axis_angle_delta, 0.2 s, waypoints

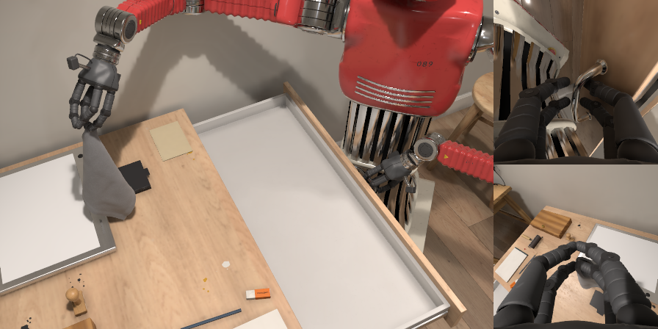R 600 -641 996, 76 -9 -65, -25 -95 -16, 0, tips 18 -3 147, 18 6 149, -18 13 146, -18 -4 148. L 198 1 538, 15 -56 -81, 60 -60 53, 17, tips 18 16 147, 18 -17 146, -18 -16 147, -18 15 147. Camera 1215 30 1793, -59 -26 -76, -35 93 -4

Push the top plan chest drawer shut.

right position: 0.2 2.9 -1.3; rotation: -0.42 0.17 -0.89 2.2; thumb: 0.0 3.0 -2.0; index: 0.0 -4.4 -3.4; middle: 0.0 -4.0 -2.6; ring: 0.0 4.2 -3.3
left position: 0.0 0.0 0.0; rotation: 1.00 -0.03 -0.02 0.1; gripper: 0.8; thumb: 0.0 -0.5 0.0; index: 0.0 0.5 0.0; middle: 0.0 0.5 0.0; ring: 0.0 -0.6 0.0
